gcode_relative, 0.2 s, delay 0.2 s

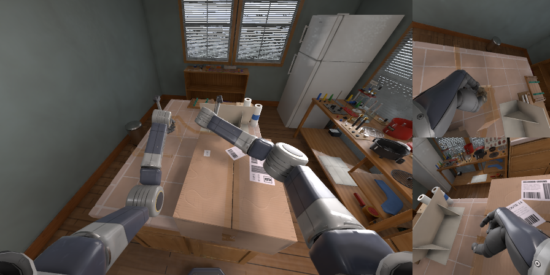R 715 -87 1216, 76 10 -64, -16 -93 -34, 28, tips 15 17 125, 15 76 125, 7 43 74, -10 41 66, -22 39 59. L 769 194 1212, 76 -42 -50, -15 -85 50, 0, tips 16 -41 123, 21 -50 126, 4 -49 125, -12 -47 122, -27 -49 109. Base. Head 0 41. Camera 120 0 1672, 75 0 -66, 0 -100 0

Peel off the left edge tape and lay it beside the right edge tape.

T1 G91 G1 X-18.4 Y-7.2 Z14.6 A0.2 B0.0 C0.0 S28.0
T2 G91 G1 X0.1 Y0.3 Z-0.1
